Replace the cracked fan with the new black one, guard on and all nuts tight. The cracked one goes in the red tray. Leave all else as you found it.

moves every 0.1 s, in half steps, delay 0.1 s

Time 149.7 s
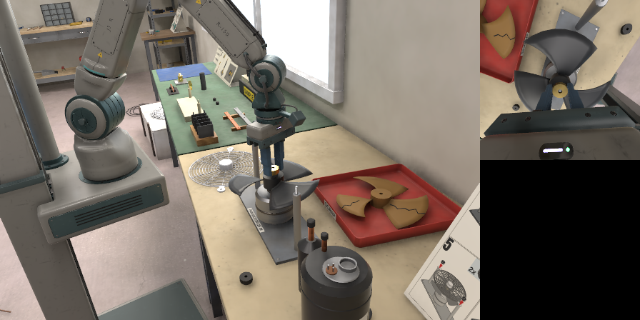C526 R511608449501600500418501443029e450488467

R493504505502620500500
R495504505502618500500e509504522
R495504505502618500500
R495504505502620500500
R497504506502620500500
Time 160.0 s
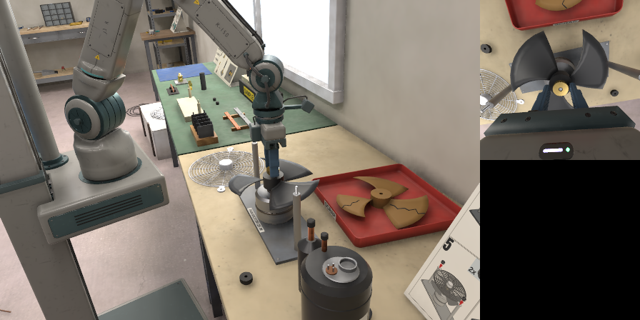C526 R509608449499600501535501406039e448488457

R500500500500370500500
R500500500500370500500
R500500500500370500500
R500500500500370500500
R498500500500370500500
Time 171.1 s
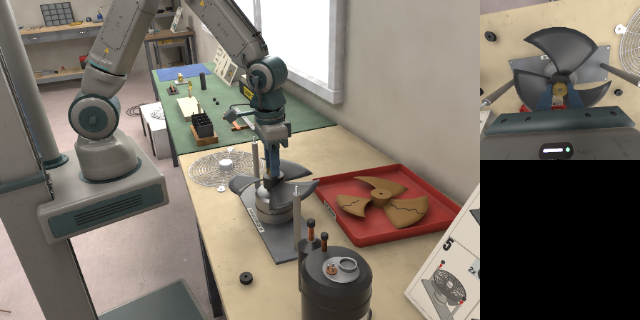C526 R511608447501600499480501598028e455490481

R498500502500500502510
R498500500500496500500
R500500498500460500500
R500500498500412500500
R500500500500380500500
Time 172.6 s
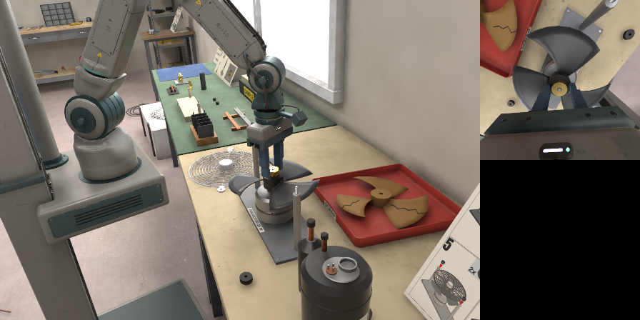C526 R510608449500600501449501414038e450488462

R500500500500370500500
R500500498500370500500
R500500500500370500500
R500500500500372500500
R500500500500372500500
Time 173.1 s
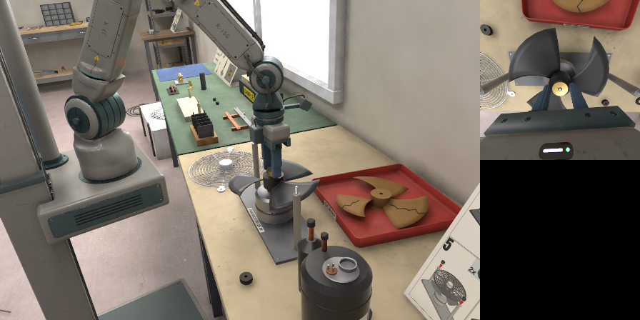C526 R509608449499600501546501411038e448488456

R500500500500370500500
R500500500500370500500
R500500500500370500500e491510458
R500500500500370500500
R500500500500370500500
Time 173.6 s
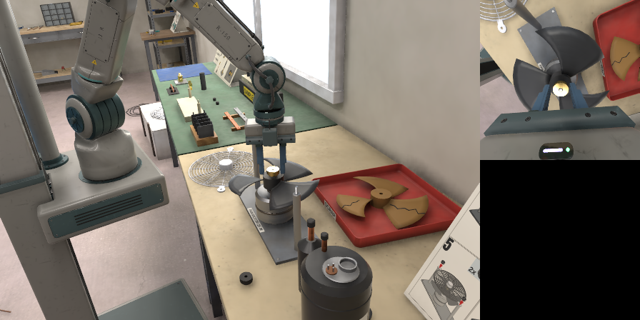C526 R509608448499600500600501502038e446490448

R500500500500374500500
R500500500500412500500
R500500498500460500500
R500500500
hold
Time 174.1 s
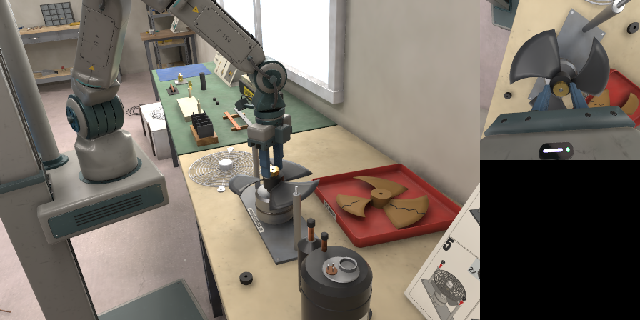C526 R510608447499600499565501576038e445492440

hold
R500500500500500500480
hold
hold
hold
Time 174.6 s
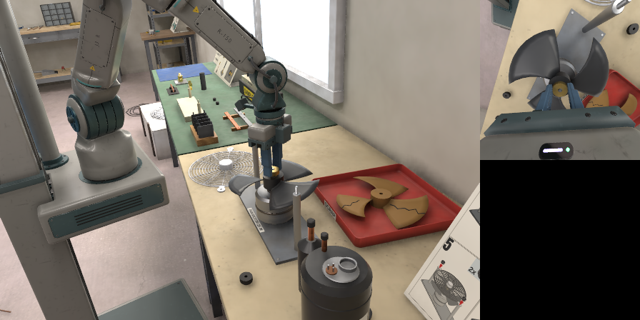C526 R510608447500600499564501576029e445492440

R498500500500516500500
R498500500500556500500
R498500500500592500500
R498500500500610500500
R498500500500612500500
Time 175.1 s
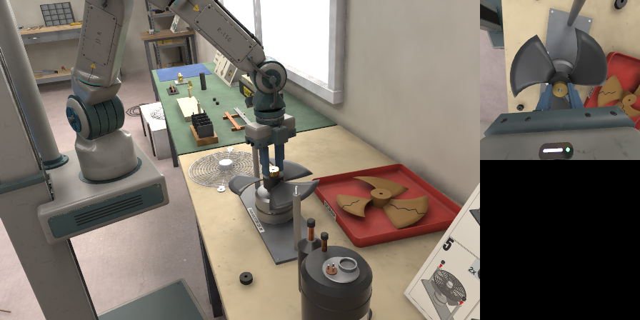C526 R510608447499600499590501544029e445491443

R498500500500614500500
R498500500500614500500
R496500499500614500500
R496500499500614500500e506494525
R496500499500614500500
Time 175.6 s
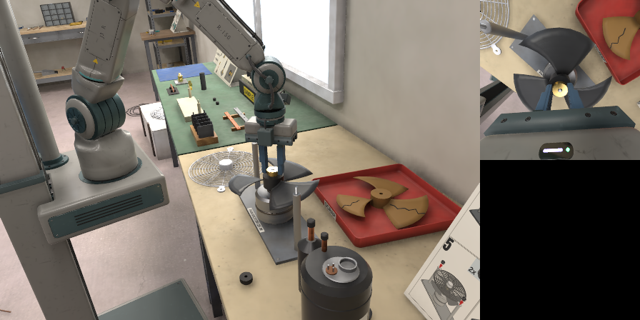C526 R510608448499600500587501451029e447489452

R496500499500614500500
R496500499500612502500
R494500499500612502500
R494500499500614502500
R496500499500614502500
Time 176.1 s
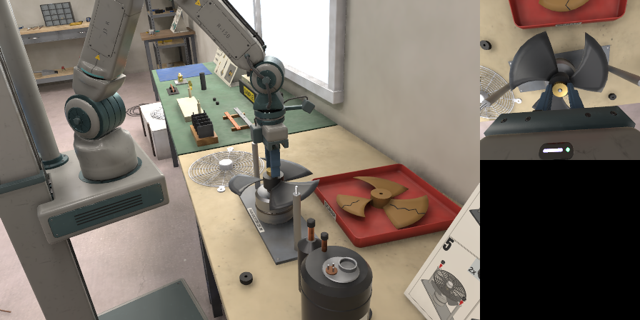C526 R510608449500600501510501400029e449488458

R496500499500614502500
R496500501500614502500
R496500501500614502500
R496500501500614500500
R496500501500612500500e505502521
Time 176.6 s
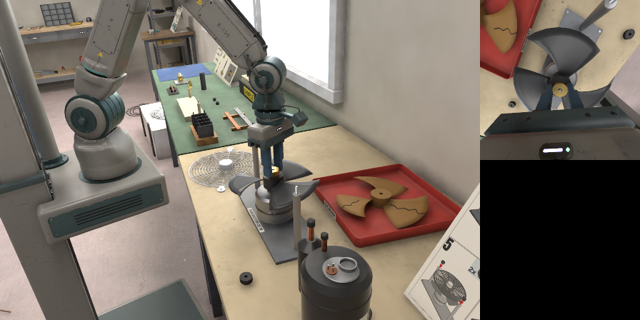C526 R511608449501600501423501436029e451488466

R496500501502612500500
R496500501502614500500
R496500501502598500500
R496500499500560502500
hold
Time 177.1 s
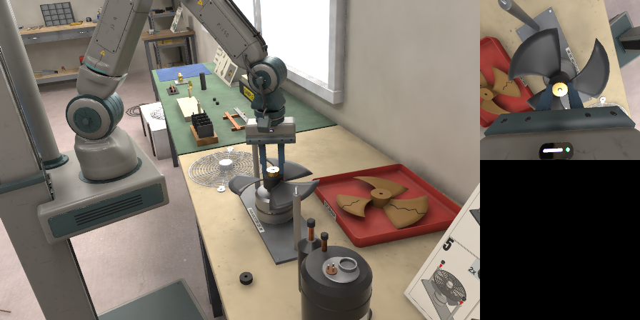C526 R512608449502600501402501518028e452488471

hold
hold
R500500500500500500500
hold
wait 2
R498500500500500500530
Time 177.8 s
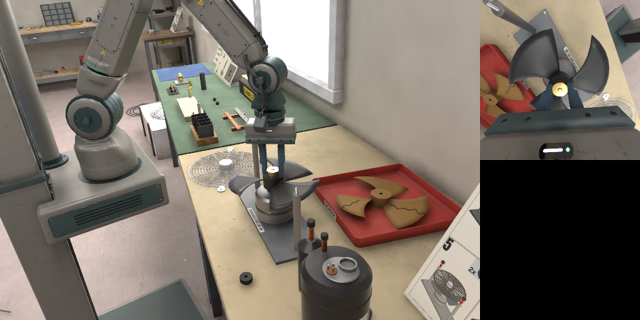C526 R512609449501600500402501522028e453489472

hold
hold
hold
R500492500
R500462502500502500500
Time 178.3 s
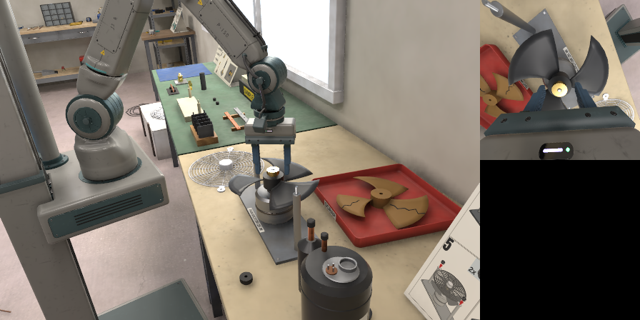C526 R511609449501600500402501522058e452489472

R494430509500498500500
R482416534500484500500
R469428562500468500500
R461456589500454500500
R454482602500448502500
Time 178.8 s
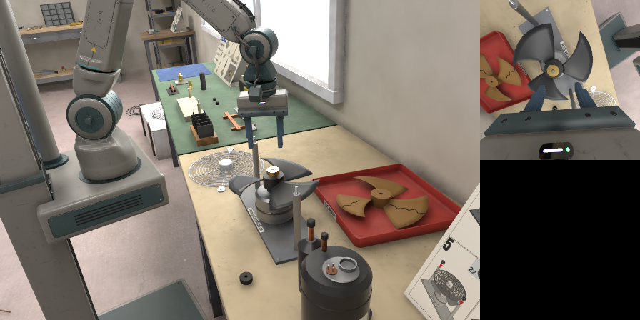C526 R507593457502600500400502508058e440482474

R451498607500444502500
R451502607500442502500
R451502607500442500500
R453500608500442500500
R453500608502444500500
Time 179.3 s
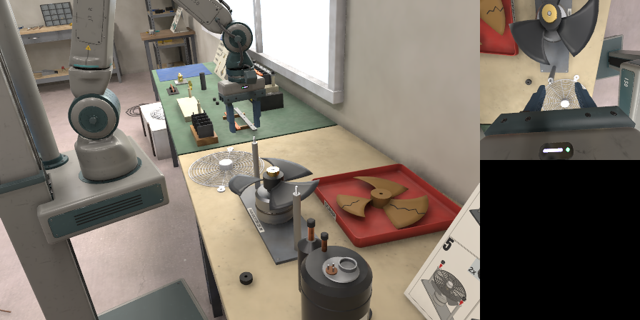C526 R495592484501600500408501460058e428478479

R453500608502444500500
R452502605502444500500
R454504606500442500500
R454518602500442502500
R458540594500444502500
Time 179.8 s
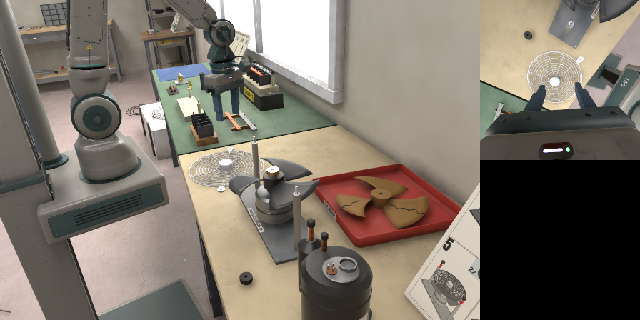C526 R483593511501600501439501421058e422477482

R468572568502444502500
R481596541502444500500
R493610517502448500500
R497610506500456500500
R500598500500472500500
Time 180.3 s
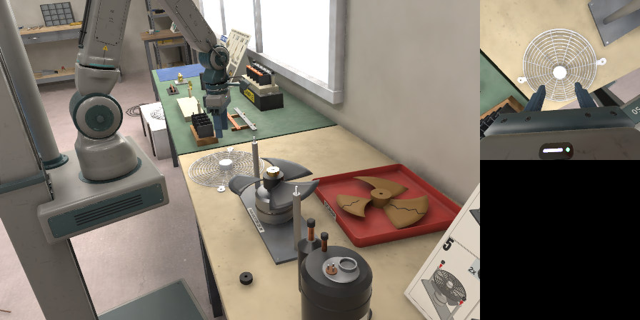C526 R477616523499600501485501401058e439484494

R500582498500486500500
R500562498
R498544498
R498522500502500498500
R500508500
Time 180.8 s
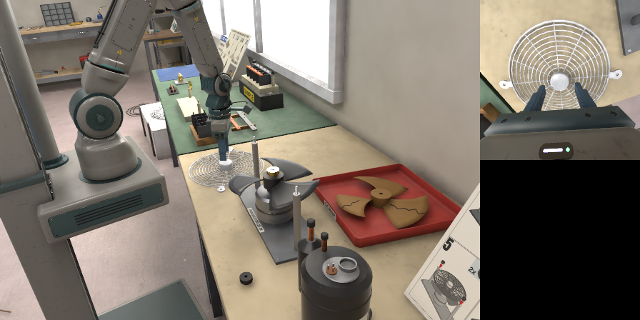C526 R476630523499600501491500400058e449491501

hold
hold
R500502500
R502518498
R504536499
R504542501
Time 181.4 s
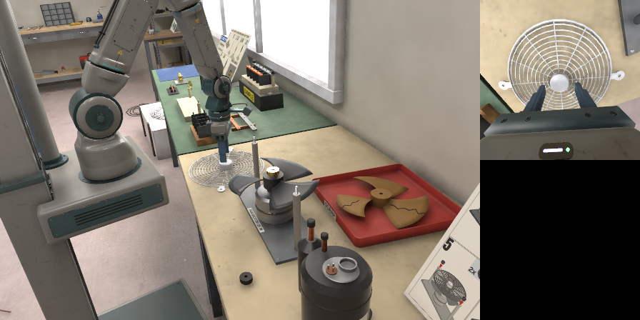C526 R477632523500600502491501400058e451492502

R502536500
R500520500
hold
hold
hold
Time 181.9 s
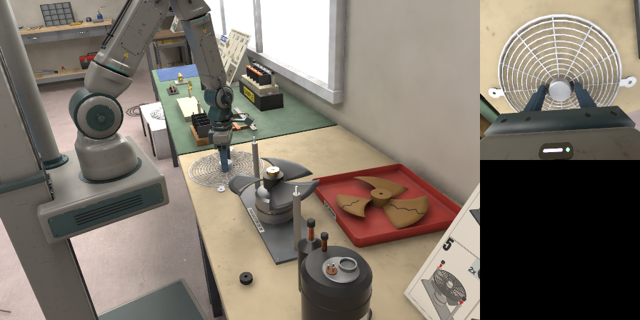C526 R477639523500600501491501400058e456497505

R500500500500498500472
hold
hold
hold
R500486500
R500460500
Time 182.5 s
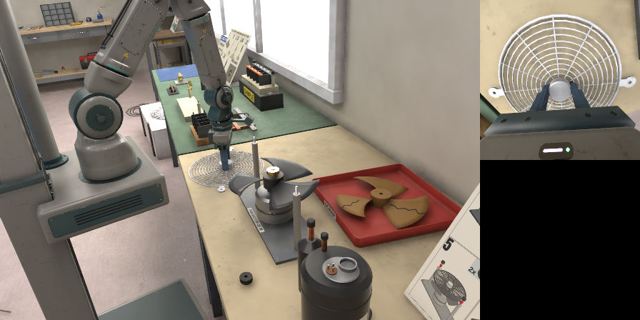C526 R477639523500600501492501400043e456497505

R502430498
R502402498e434444444
R500390500e423442438
R500386500500498500500
R498388500500494500500
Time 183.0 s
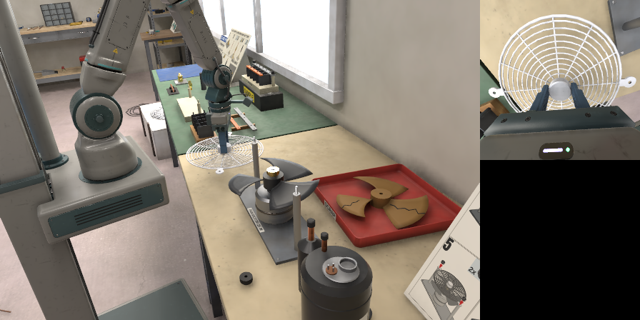C526 R477618523500600501492501400043e439484493

R500386502500490500500
R501390492500488502500
R510396477500488502500
R523424449500488500500
R536460421500488500500
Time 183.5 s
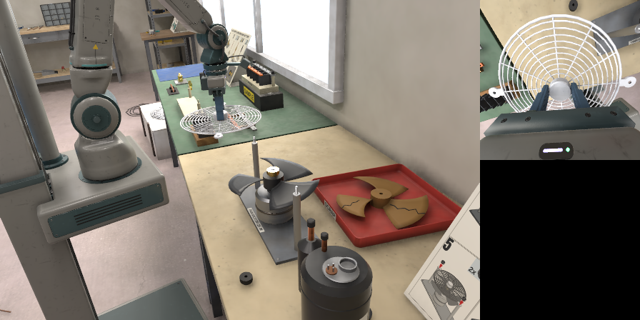C526 R478594521499600501500501400043e423477484

R545490400498488500500
R550500395498488500500
R550500397498488500500
R548500397500488500500
R548500395500488500500
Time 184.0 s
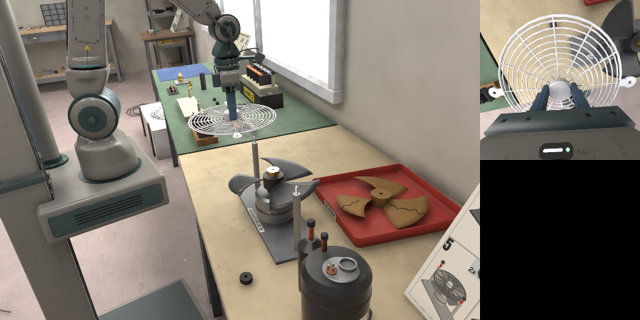C526 R488589498499600501511501401043e422477479

R546498394500490500500
R546498396498490500500
R546500398498488498500
R548502398498488500500
R545502402500492500500
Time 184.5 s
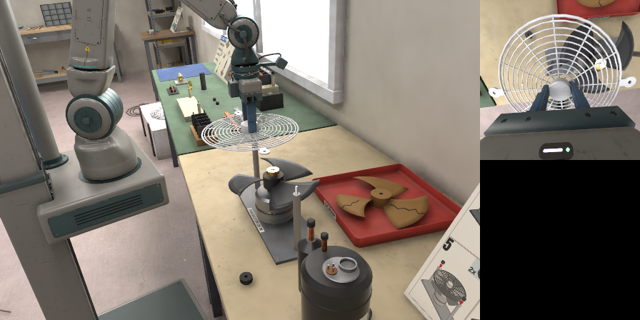C526 R500589472499600501521501402043e429479474

R542500410500494500500
R535498423
R528502442
R516514464
R507516481
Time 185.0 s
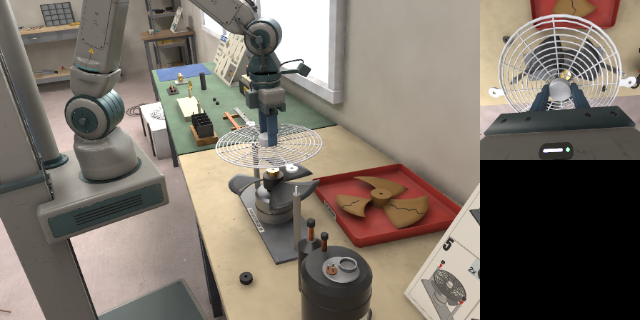C526 R509589451499600501526502403043e439482469

hold
hold
hold
hold
R500500500
R502502500
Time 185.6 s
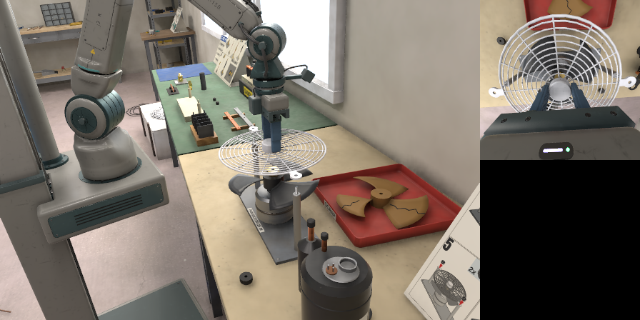C526 R510591449499600501526501403043e441483468

R502506500
R502510500
R500512500
R498512500
R498510500
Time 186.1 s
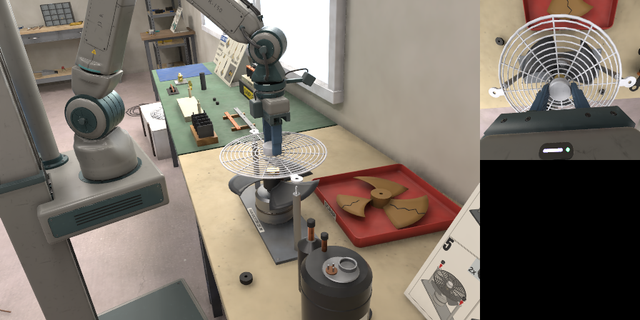C526 R511594449499600501526501403043e443484467

R500510500
R500512500
R500512500
R500510500
R500510500
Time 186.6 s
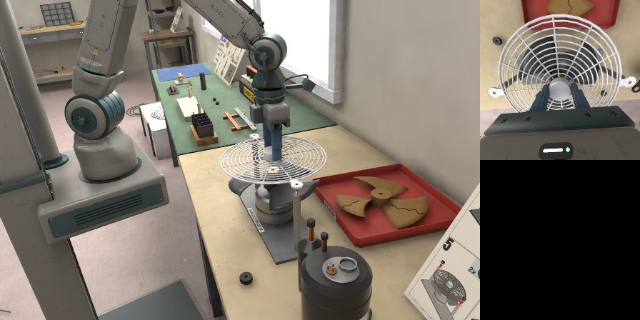C526 R511597449499600501526501403043e444484467

R500512502
R500512502
R500512500
R500510500
R500510500
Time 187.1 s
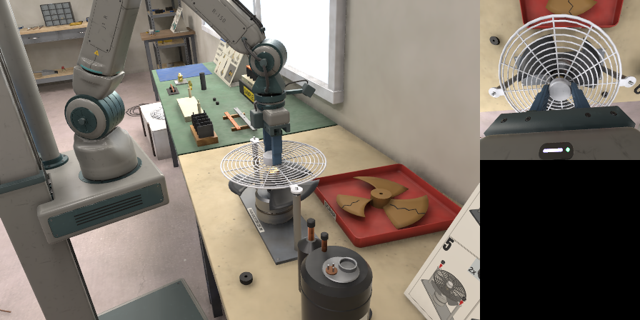C526 R510600449499600501526501403043e446486467

R500506500
hold
hold
R500502500500500500514
R500502500500500500510
hold
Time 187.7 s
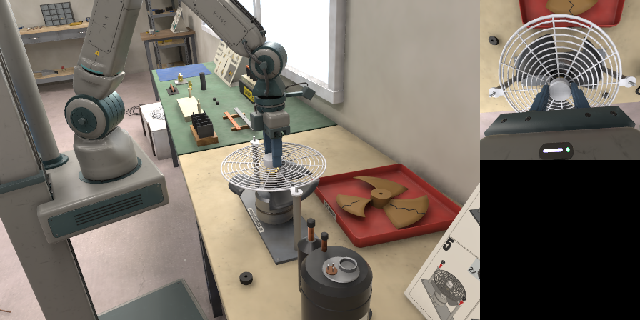C526 R510601449499600501526501403043e447486467

hold
R502488502
R503458509
R509440528
R515452565
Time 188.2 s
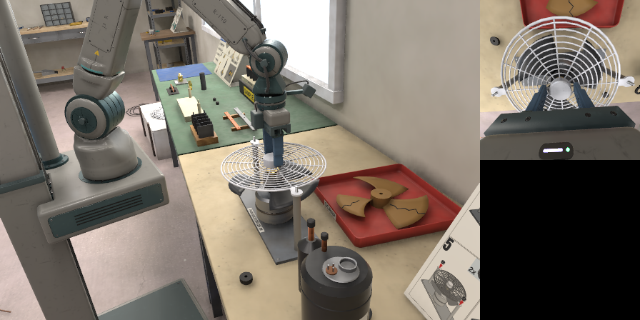C526 R511598450499600501526501403053e445485467

R522478597
R526494612
R527498614
R527502614
R529502616
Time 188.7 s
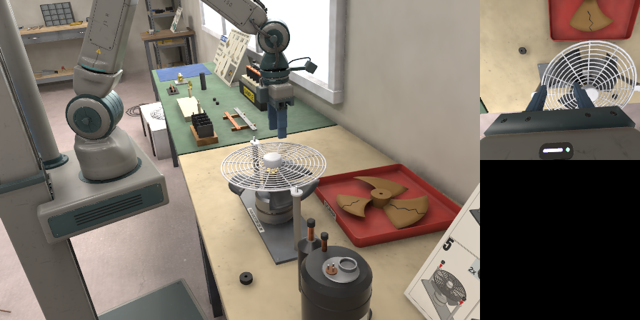C526 R516592472499600501526501403053e444484475

R527502616
R526510612
R525530604
R522558585
R517586556
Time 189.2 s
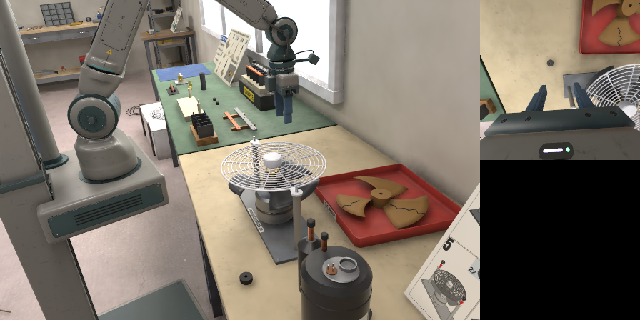C526 R523596502499600501526501403053e454490487

R509604528
R502612511
R500608502e553546509
R498596500e548544506
R498578498e538538504
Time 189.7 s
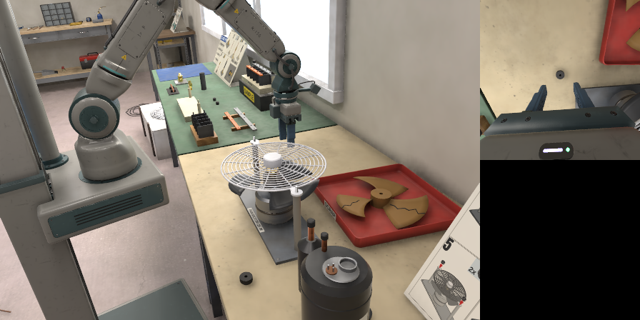C526 R525619508499600501526501403053e465499491

R498558500e527528507
R498538500e519520505
R500518500e510510504
Re502502500
hold
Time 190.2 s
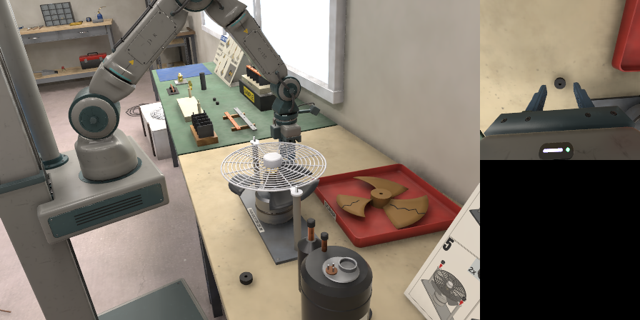C526 R525632508499600501526501403053e472506492

hold
R500518500500500500489
R500534500
R500542500
R500532500
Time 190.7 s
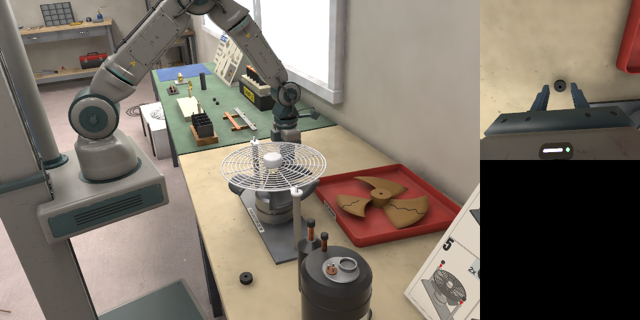C526 R525637508499600501526501403042e473508492

R498518500
hold
hold
R500500500500500500472
hold
hold
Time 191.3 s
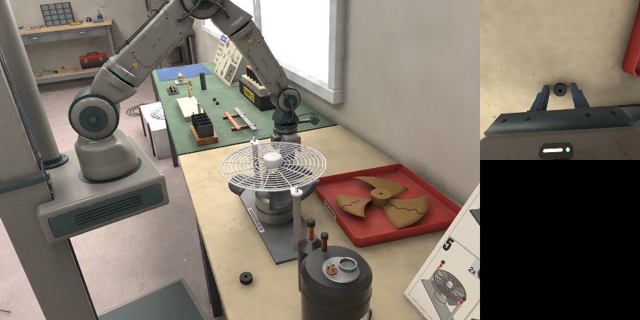C526 R525640508499600501526501403024e476511493

hold
R500496500
R500472500
R500442500500498500500
R500410500500488500500
R498396500500470500500
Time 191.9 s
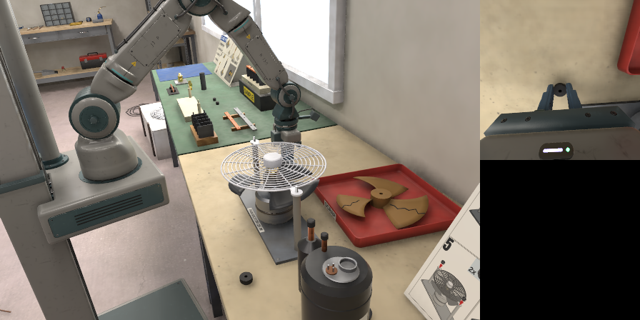C526 R525635508499600501526501403024e473507492

R500394500500440500500
R500402500500412500500
R502410500500396500500
R500414500500394500500
R497414495500394500500
